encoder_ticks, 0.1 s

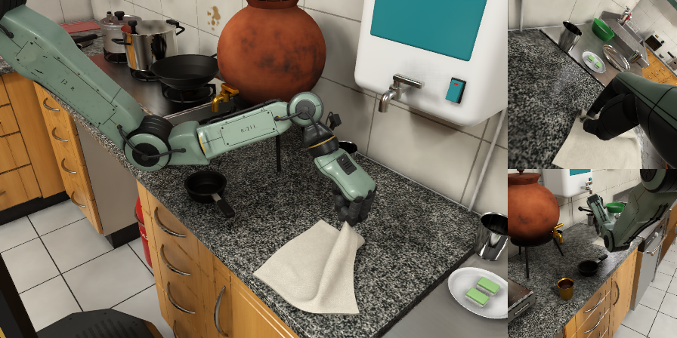R joints 40 34 77 -24 -83 40, 565 -503 69, 0 0 -100, 12 -99 0, 0, tips 19 43 149, 22 68 150, 8 52 86, -14 49 77. Torso joints 663. Camera -60 -937 679, 53 65 -55, 77 -63 0
2508,2437,2921,1771,1106,2502,0,19,43,149,22,68,150,8,52,86,-14,49,77,663

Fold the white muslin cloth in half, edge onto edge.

2506,2436,2924,1771,1104,2502,0,20,45,148,22,66,150,8,52,87,-14,49,77,663
